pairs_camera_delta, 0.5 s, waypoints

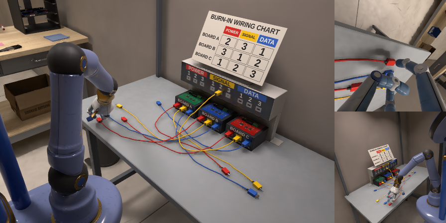R -302 24 1223, -32 48 82, -48 -83 30, 34, tips 0 28 103, 20 11 147, -20 11 146. Base. Camera 1569, 3 -85 -53

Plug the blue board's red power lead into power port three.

position x=+1 y=+20 z=+12 rotation rx=+0.1 ry=-2.1 rz=-1.3 grip=-1 thumb thumb_x=+0 thumb_y=+0 thumb_z=-1 index index_x=+0 index_y=+0 index_z=+0 middle middle_x=+1 middle_y=+0 middle_z=+0 | base forward=+0 left=+0 turn_left=+0.0
